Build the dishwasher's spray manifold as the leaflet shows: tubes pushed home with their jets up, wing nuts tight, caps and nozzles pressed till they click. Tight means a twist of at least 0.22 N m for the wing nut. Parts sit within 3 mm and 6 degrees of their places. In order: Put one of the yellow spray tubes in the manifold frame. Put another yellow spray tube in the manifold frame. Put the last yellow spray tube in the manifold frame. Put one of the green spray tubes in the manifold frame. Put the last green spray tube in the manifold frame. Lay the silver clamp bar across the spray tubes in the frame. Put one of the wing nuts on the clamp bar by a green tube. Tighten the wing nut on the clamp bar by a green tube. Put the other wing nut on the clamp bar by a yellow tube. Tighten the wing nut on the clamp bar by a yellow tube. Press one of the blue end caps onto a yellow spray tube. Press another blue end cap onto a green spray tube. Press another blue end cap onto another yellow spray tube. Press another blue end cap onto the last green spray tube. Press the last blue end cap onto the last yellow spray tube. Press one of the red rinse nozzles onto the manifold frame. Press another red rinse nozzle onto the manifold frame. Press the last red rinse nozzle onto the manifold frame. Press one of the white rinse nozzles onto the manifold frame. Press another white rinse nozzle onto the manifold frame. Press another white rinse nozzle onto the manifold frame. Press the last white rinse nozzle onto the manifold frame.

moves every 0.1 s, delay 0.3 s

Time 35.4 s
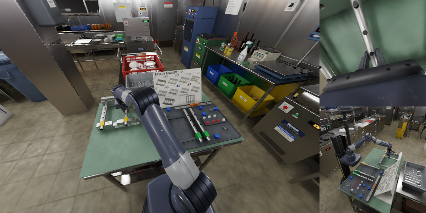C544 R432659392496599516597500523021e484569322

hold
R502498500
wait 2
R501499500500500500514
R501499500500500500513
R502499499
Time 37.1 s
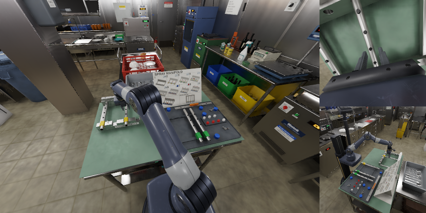C544 R434649391496599516597500523034e487564319

R548499477497500499500
R549499477497500499500
R549499477497500499500
R548500477497500499500
R549500477497500499500
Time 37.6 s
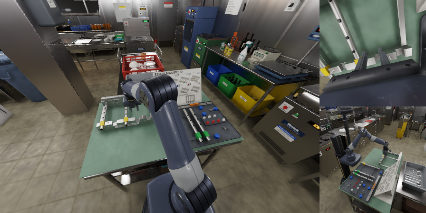C544 R452645383497599513597500524034e499550311

R549499476497500499500
R549499476497500499500
R550500477497500499500
R548500477497500499500
R548499477497500499500
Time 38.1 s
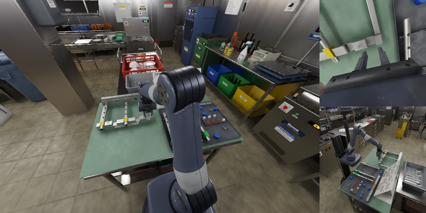C544 R478645371498600508597500524034e513541301

R546500478497500499500
R540502481497500499500
R530505486
R520508490499500499500
R510511495
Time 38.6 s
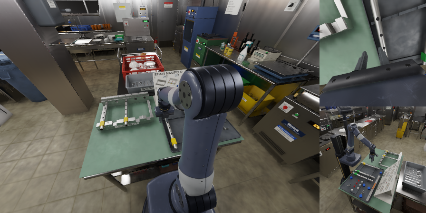C544 R507645358499600502597501524034e524535291

R504512499
R501510500
R500507500
R500505500
R500505500
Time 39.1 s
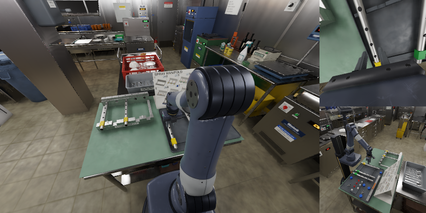C544 R516650354500600500597500524034e526535291

hold
hold
hold
hold
hold
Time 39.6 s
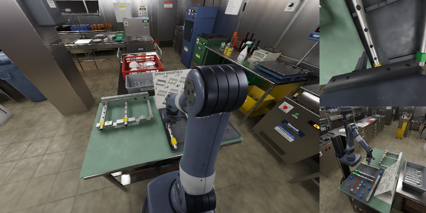C544 R516653354500600500597500524034e526536293

R500500500
hold
R500500500
R500500500
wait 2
R500502500
R500504500
R500505500
R500505500
R500506500
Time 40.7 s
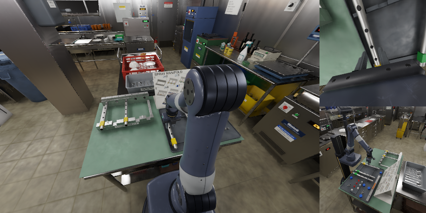C544 R516654354500600500597500524034e526536294

R500506500500501500500
R500505500
R500505499
R500505499
R501506499
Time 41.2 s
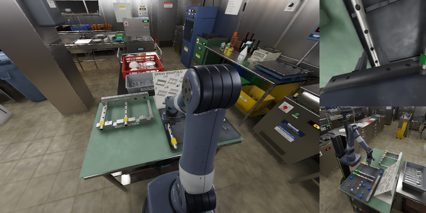C544 R516657354500600500597500523034e525537297

R501506500
R500505500
R500505500
R500505499
R501505499
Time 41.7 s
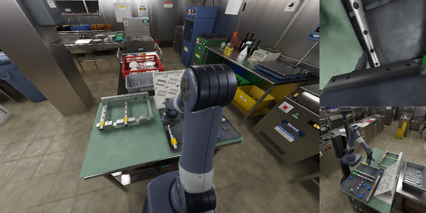C544 R515660354500600500597500523034e525538299

R501505499
R501505500
R500504500
hold
hold
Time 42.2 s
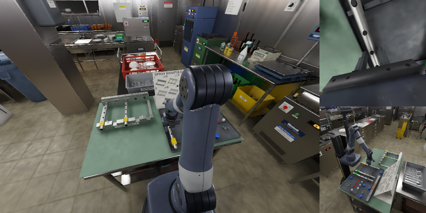C544 R516663354500600500597500523034e524539301

R501499500500500500466
hold
hold
hold
hold
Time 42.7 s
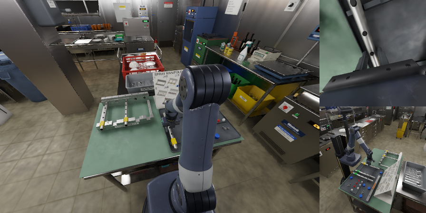C544 R515664354500600500597500523031e524539302

hold
R500489499
R500478499
R499467501
R497462503
R490466509
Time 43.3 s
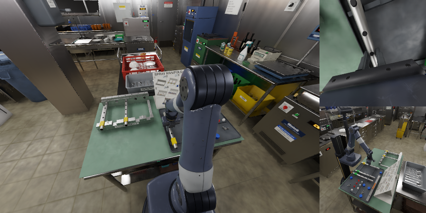C544 R516663354500600500597500523021e525539300

R482474516
R473485526
R467494532
R462498536
R460499538
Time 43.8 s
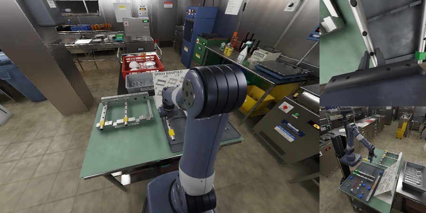C544 R509645359500600500597500523021e525536292

R460500538
R461500537
R463499535
R465499533500499501500
R472502527
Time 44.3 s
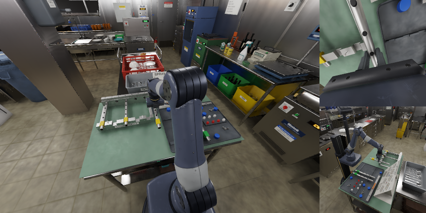C544 R488644379501600500597499523021e515544308

R480505520
R491508510
R498510502
R500509499
R501506499
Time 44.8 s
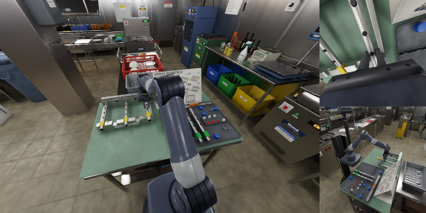C544 R472646393500600499597500524021e505556321

R501504499
R501503499
R501502499
hold
hold
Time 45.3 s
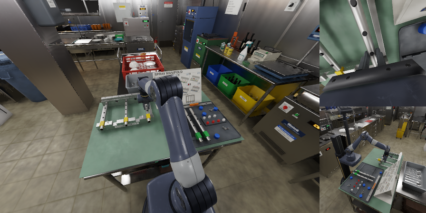C544 R472651394500600500597500524021e504558323

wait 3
R501498498
hold
R501498498
hold
hold
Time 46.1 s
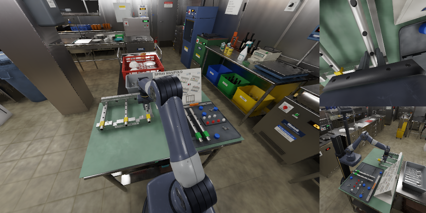C544 R472651393500600500597500524021e504558323

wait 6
R501501500
R501503501
R501503501
R501503500
R501504499
R501504499
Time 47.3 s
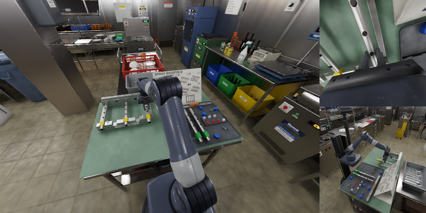C544 R472652394500600499597500524021e504558324

R501504499
R501504499
R501504499
R501504499
R500503500
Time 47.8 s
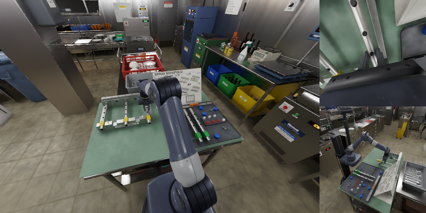C544 R472655394500600500597500524021e504559325

R500501501
R500499502
R501499502
R500499502
R500498503
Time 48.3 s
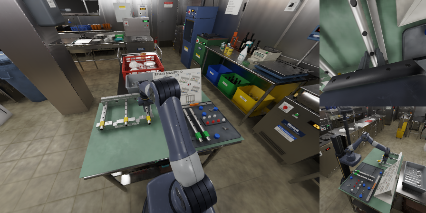C544 R472658395500600499597500524021e503561326

R500498503
R500499504
R500499504
R500498505
R500498505
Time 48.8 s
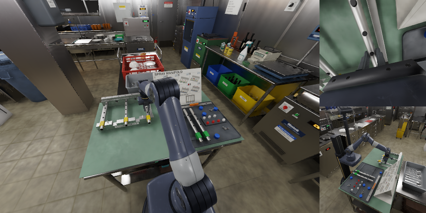C544 R472658396500600499597500524021e503562327

R500498505
R500499505
R500499504
R499498504
R499498504
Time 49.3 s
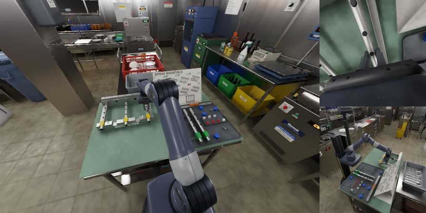C544 R471658399500600499597500524021e502564329

hold
R501499500
R501498499
hold
hold
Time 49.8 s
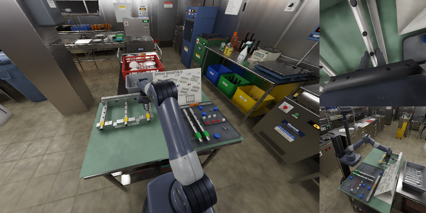C544 R471658401500600499597500523021e502566330

hold
hold
R501499500500500500514
R501499500501500500513
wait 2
R501498499
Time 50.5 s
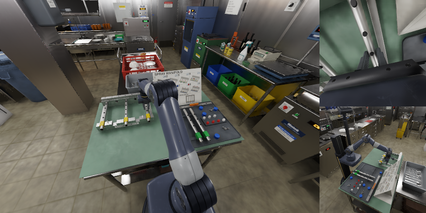C544 R471658401500600499597500524029e502566330

R501489499
R502480498
R507474496
R514474494501500500500
R523481490502500500500
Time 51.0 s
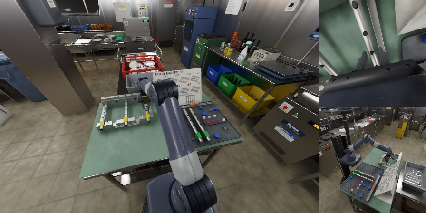C544 R471656401500600500597500524034e502565329

R533490486503500501500
R542496483503500501500
R547498481504500501500
R549499479504500501500
R549499478504500500500
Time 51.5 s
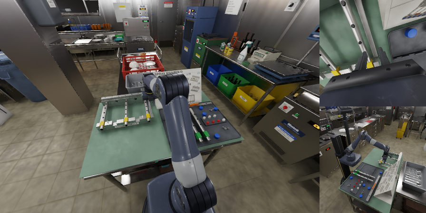C544 R480646397499600503597500524034e509555322

R549499479504500500500
R549499479504500501500
R548499479504501501500
R549498478504500500500
R548498479504500500500
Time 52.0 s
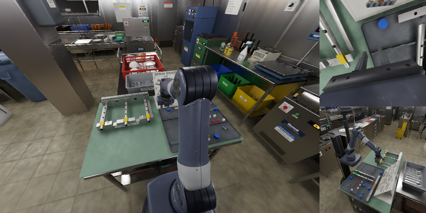C544 R506645387498599510597500524034e522543309

R549499479504500500500
R549500479504500501500
R549500479504500501500
R544501481504500500500
R539503483503501500500
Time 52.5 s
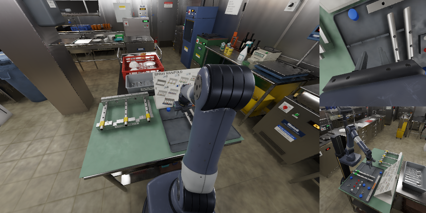C544 R535645375495598519597500523034e532537297

R528507488502501500500
R518510493
R508513496
R503514499
R500511500
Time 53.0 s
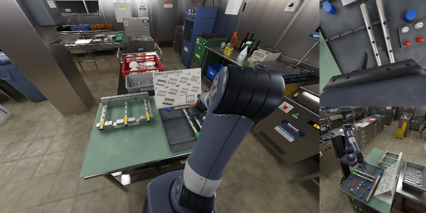C544 R556647367494597525597500523034e539535291

R499507500
R499505500
R500505500
hold
hold
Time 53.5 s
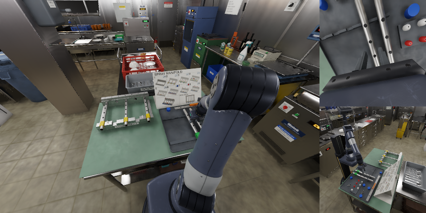C544 R557653366495597525597500523034e541537295

hold
hold
hold
R499500500
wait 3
R500507499
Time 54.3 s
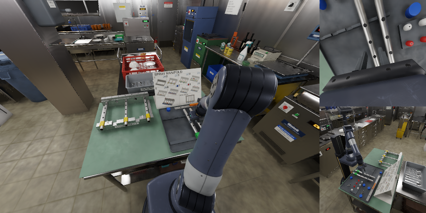C544 R557654366495597525597500523034e541537296

R500515499501499500500
R500518499
R500517500
R500513500
R500510499
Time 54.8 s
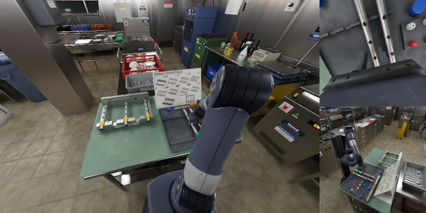C544 R557659366494597525597500524034e542538298

R500507499
R500505500
hold
hold
R500500499500500500466
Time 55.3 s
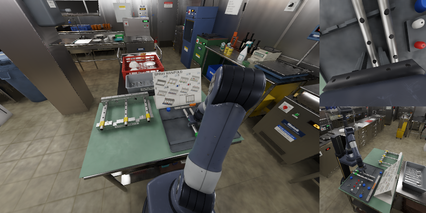C544 R557664366494597526597499524034e543541303

hold
hold
hold
hold
hold
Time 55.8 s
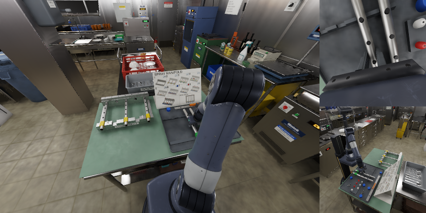C544 R556665366494597526597499524022e544541303

R500489500
R500477500
R499465500
R495460500
R487463501
R477472502
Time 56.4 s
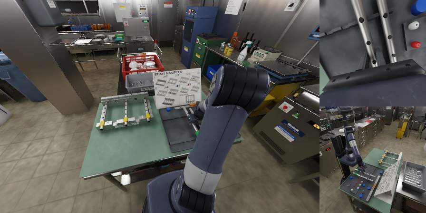C544 R556659366494597525597499524021e542539300

R464484504
R454493505
R448497506
R446498506500500501500
R445499506
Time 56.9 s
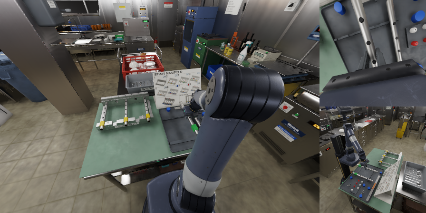C544 R544644368495597525597499523021e536534288

R444499507
R443499507
R443500506
R444500506
R445500506
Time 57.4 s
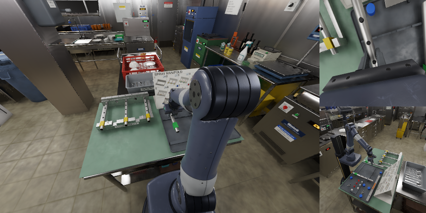C544 R514644371495597525597499523021e528535289

R446499506
R446499507
R446499507
R446499506
R446499506
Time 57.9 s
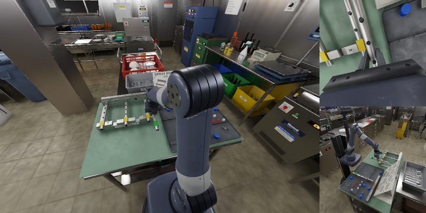C544 R487644373495597525597499523021e517538295

R444500506
R445500506
R446499506
R446498506
R446498506
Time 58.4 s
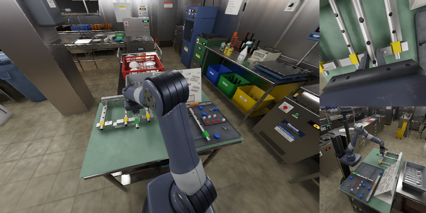C544 R456644376495597525597499523021e503544303

R449499506
R453500505
R463503504
R474506502
R486510501
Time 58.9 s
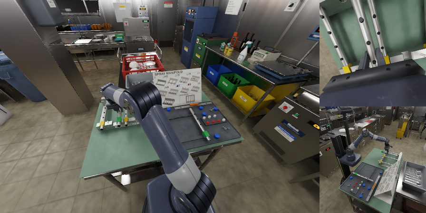C544 R424644380495597525597499523021e486557309

R496512500
R501510500
R502506499
R501505499
R501504499
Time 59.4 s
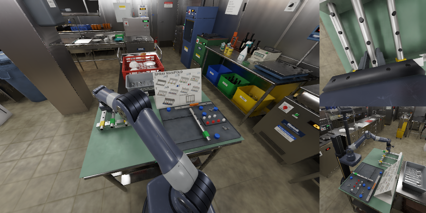C544 R414650381494597525597500523021e478566312

hold
hold
R501498499
hold
hold
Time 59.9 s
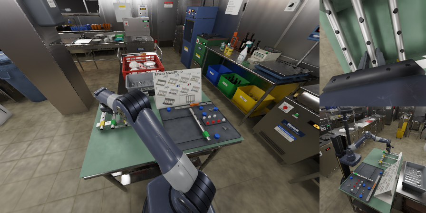C544 R414652381494597525597500523021e477567313

hold
R502498499
hold
hold
R502498499
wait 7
R501499500
R500501500
R500503500
R501504499
R501504499
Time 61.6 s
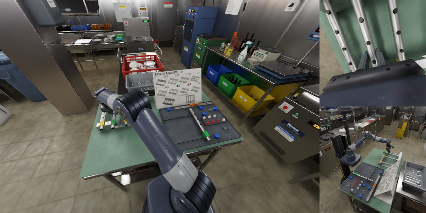C544 R414653381494597525597500523021e477566313

R501503499
R501503499
R501504499
R501504499499500500500
R501504499
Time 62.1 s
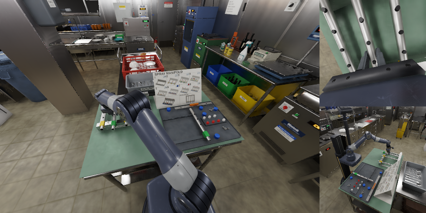C544 R414655381494597525597500523021e476568313

R501503500
R501502501
R501500502
R500499502
R500499502
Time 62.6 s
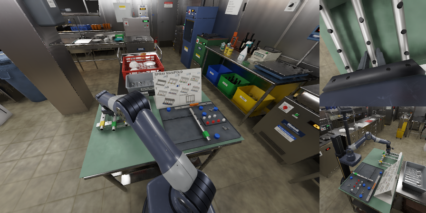C544 R414658381494597524597500523021e476569314

R500499502
R500498503
R500498504
R500499504
R500499504
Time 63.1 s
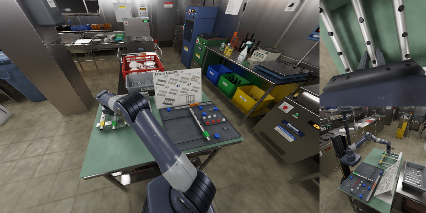C544 R413659382494597524597500523021e475571315

R500498504
R500498505
R500498504
R500498504
R500498505
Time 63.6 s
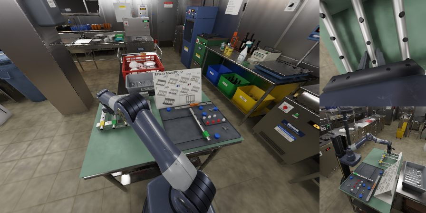C544 R413659385494597524597500523021e475573317

R500499505
R500498504
R501499500500500500500
R501498500
hold
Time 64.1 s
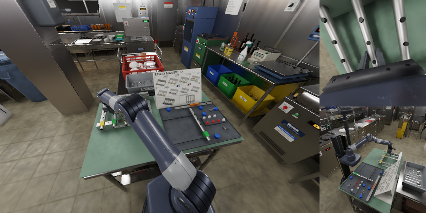C544 R412659387495597524597500523021e474575318

hold
R501498500501500501500
hold
R501498500500500500515
R501498500501500500513
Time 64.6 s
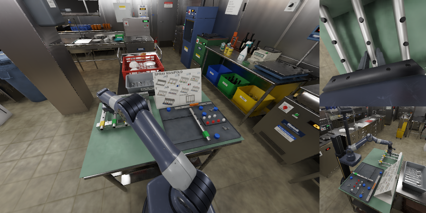C544 R412659387495597524597500523021e474575318

hold
hold
hold
R502492499
R502480499
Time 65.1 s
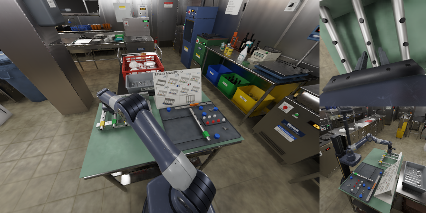C544 R412659387494597525597500523034e474575318

R506472499
R512470498
R525476497
R538486495
R550493493
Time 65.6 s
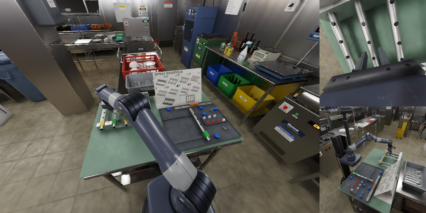C544 R414650387494597525597500524034e476571317

R559497492
R564499491
R567499491
R567498491
R566499491
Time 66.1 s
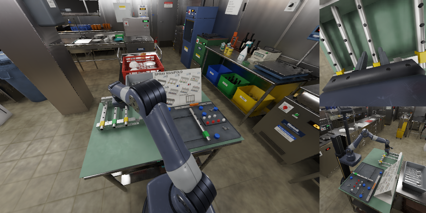C544 R438645385494597525597500524034e490556312

R565499491
R565499491
R564500491
R565500490
R566499490
